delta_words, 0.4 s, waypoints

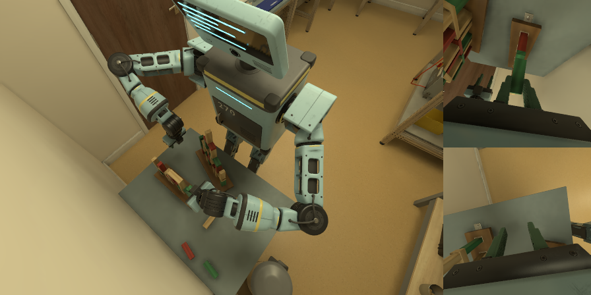R -268 898 546, -19 97 16, 64 0 77, 44. L -148 814 259, -52 73 45, -65 0 -76, 24. Base. Camera 1009, -2 87 50, 100 3 0

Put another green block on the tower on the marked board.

R right 0 L left 7 down 6 away 7 tipaway 1 ccw 1 tipleft 2 close 9 B500500500
